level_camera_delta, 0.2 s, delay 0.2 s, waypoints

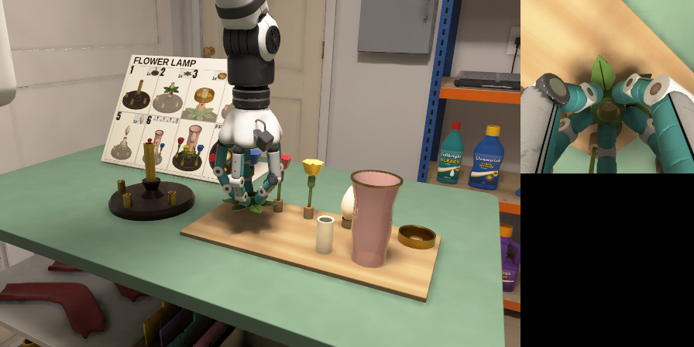R -13 267 672, 0 100 1, -75 0 66, 27, tips 0 -20 146, 20 -6 146, 13 18 146, -13 17 146, -19 -6 146. Base. Camera 338, 0 33 95, 100 -1 0

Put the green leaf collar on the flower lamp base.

R459426521500513500485t500515491i479507487m486483488r513483487l522506487 B501500501
